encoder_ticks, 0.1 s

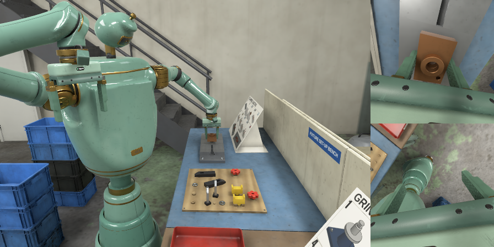R joints 141 65 -106 122 -105 129 -168, 328 -291 450, 0 0 -100, 0 -100 0, 110. L joints 92 122 -128 100 99 -59 -59, 99 619 63, 0 0 -100, -82 -57 0, 56. Torso joints 401. Base. Camera 925 -584 588, -63 73 -28, 76 64 -4
3657,2791,846,3441,849,3515,132,110,3097,3434,586,3188,3172,1381,1375,56,401,0,0,2048

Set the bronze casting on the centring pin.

3657,2793,845,3441,848,3515,131,110,3099,3431,576,3184,3167,1392,1373,45,401,0,0,2048
